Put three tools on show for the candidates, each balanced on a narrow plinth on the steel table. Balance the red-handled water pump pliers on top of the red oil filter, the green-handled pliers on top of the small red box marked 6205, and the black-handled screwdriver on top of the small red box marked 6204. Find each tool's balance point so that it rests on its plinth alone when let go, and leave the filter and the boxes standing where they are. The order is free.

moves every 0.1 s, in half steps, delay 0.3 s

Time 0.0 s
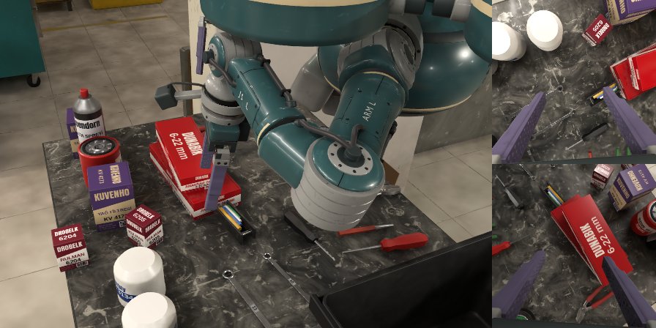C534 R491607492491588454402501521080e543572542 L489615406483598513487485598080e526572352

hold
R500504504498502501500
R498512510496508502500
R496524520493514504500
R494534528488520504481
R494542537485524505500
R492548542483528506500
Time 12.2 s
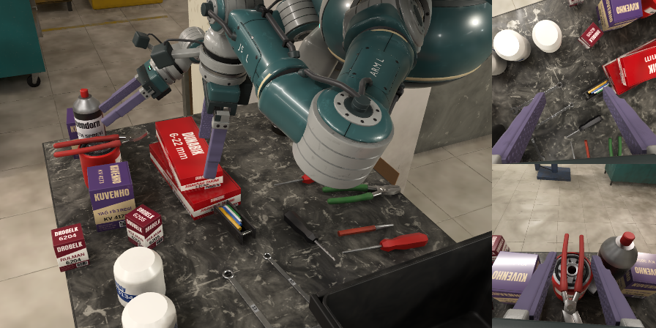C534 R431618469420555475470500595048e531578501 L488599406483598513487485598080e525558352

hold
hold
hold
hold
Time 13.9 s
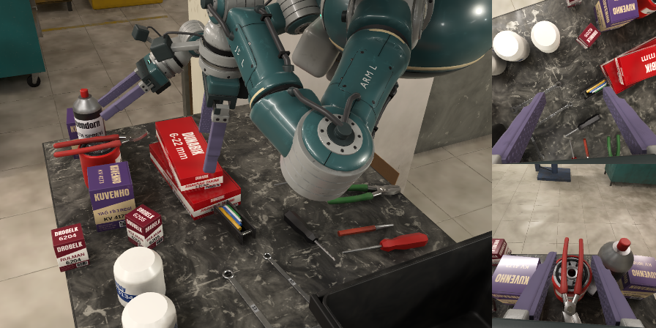C534 R431615469420555475470500595048e532573501 L488598407483598513488485598080e523566356

R500462500 L492548564505516502500e469534531
R500470500 L502566580506522504468
R500482500 L515578584506528508500
L524582575507530510500
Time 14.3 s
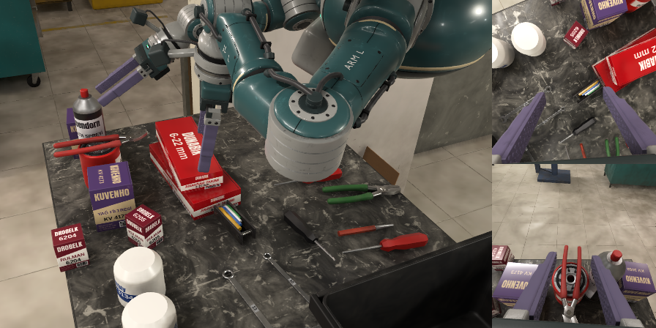C534 R431607469420555475470500595048e531573504 L486605417484597516495483598080e518560357

L539586563508532512500
L548586552506532513500
L558584540506534517500
L564578529507534519500
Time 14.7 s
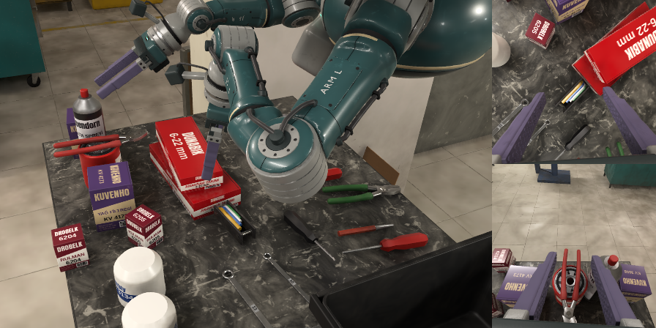C534 R431604469420555475470500595048e531571505 L489621433483596523515480597078e514575366

L568568515507534519500
L569556503508534521500
L568546493507534523500
L566536485505532524500
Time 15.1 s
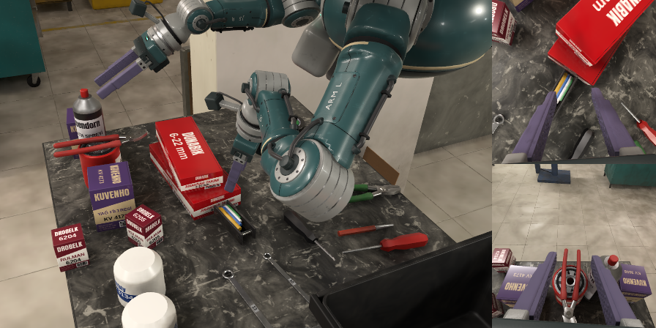C534 R431604469420555475470500595048e531571505 L501638440479593531539479589048e522582367

L565526478505530524500
L566516471505528524500
L563506464506528526500
L561498461506528526500
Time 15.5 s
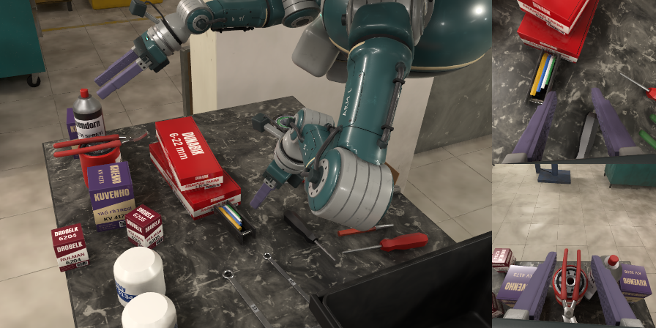C534 R431604469420555475470500595048e531571505 L515646439472587541562484577048e532581361

L555492461505526524500
L546490463506522521500
L533490472505516515500
L522492482504512512500e512482492
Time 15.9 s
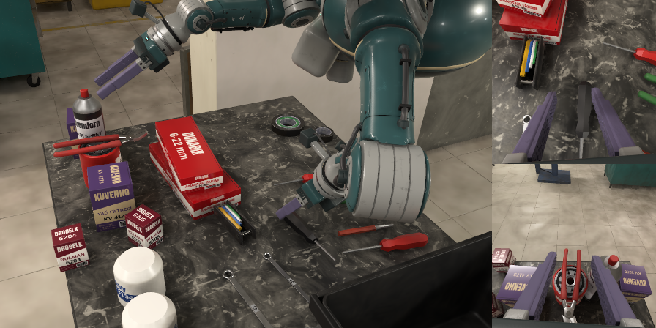C534 R431604469420555475470500595048e531571505 L529647431467580551578493562048e539573354

L512496492
hold
hold
hold
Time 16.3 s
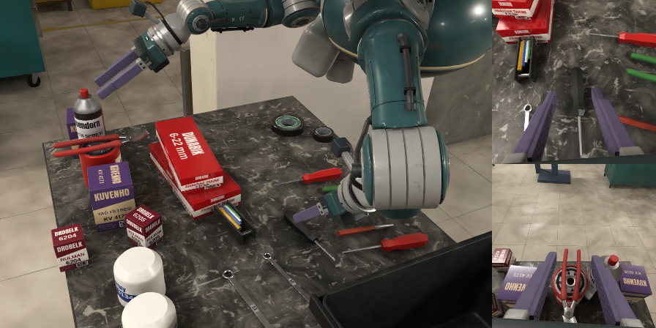C534 R431604469420555475470500595048e531571505 L535646426465574557584500554048e542566351

hold
L496514509
L491530518500502500500
L487544527
L486550530
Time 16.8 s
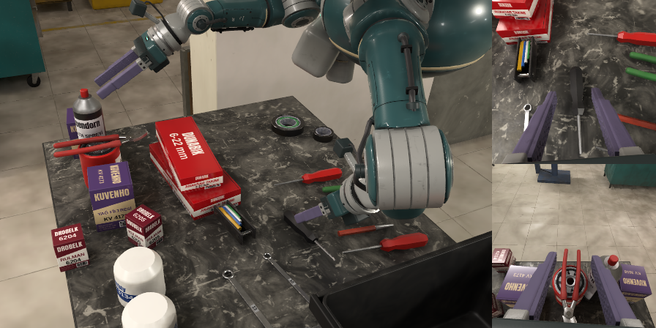C534 R431604469420555475470500595048e531572505 L535646426464574557585500553048e543566351

L487548527
L490540521
L493528513
L496518509
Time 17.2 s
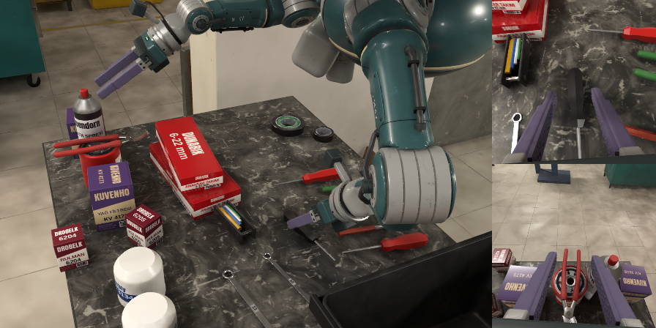C534 R431604469420555475470500595048e531572505 L533655431465574557585500553048e546574354

L496508504
hold
L500500500
hold
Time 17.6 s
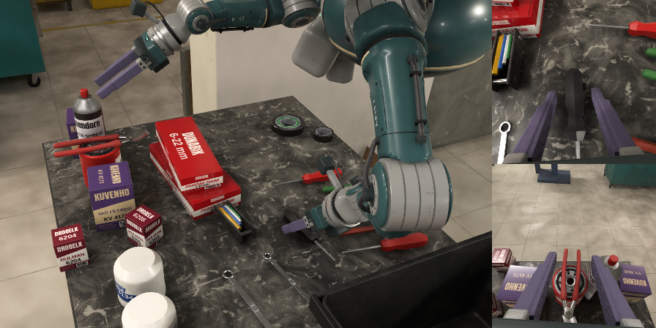C534 R431604469420555475470500595048e531572505 L531660434465574557585500553048e548580358

L500500500500500500460
L500500500500500500460
L500500500500500500460
L500500500500500500460
L500500500500500500466
hold
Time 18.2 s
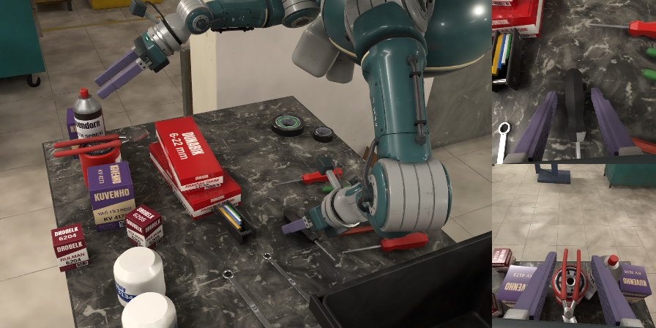C534 R431604469420555475470500595048e531572505 L531661434465574557585500553043e548580358

L500492500
L499478498
L495460498
L487446497
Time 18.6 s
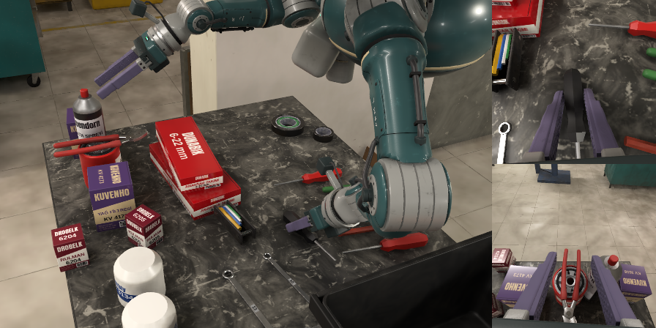C534 R431604469420555475470500595048e531572505 L531661434465574557585500553027e548580358

L483444497
L484454499
L489472501
L496488500
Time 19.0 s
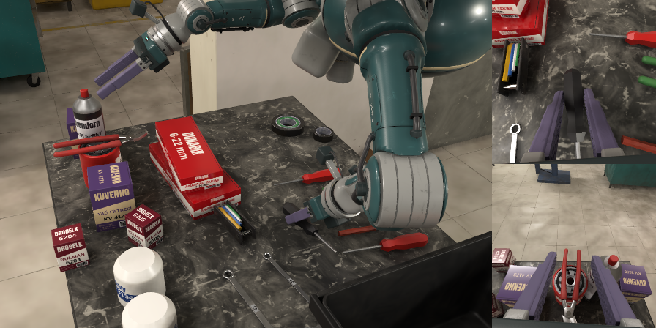C534 R431604469420555475470500595048e531572505 L530653434465574557585500553027e545576355

hold
hold
hold
L483498497500498500500
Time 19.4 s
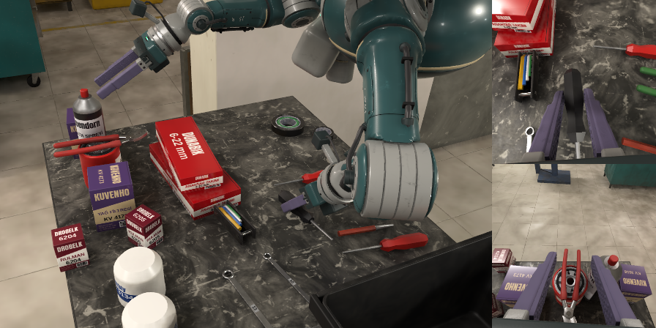C534 R431604469420555475470500595048e531572505 L528647434465574557585500553027e541572353

L464496491500494500500
L441492485500490500500
L427490479500486500500
L407484475500482500500
L395480474499478503500
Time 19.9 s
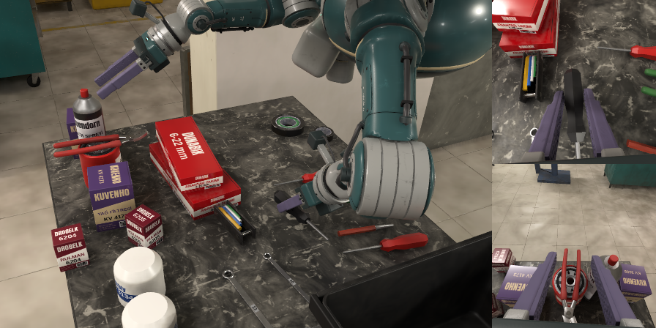C534 R431604469420555475470500595048e531572505 L524646433464574556584500554027e539571353

L392474476499478503500
L393472478500476500500
L391470479500476500500
L392470480500474500500
